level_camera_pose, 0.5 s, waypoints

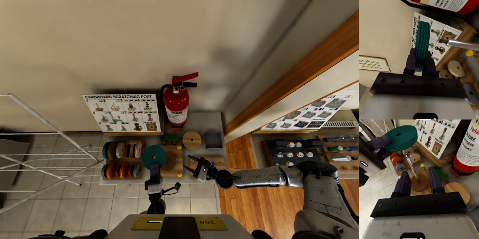R 43 629 17, -86 28 43, 44 0 90, 42. L -117 618 -4, -12 0 99, 0 100 0, 17. Base. Head 0 69. Camera 911, 0 93 36, 100 0 0
R511657254414528543544500590042 L471655249488500599500600500017 B500500500 E500500

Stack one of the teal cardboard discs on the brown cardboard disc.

L479659248488500599500600500011
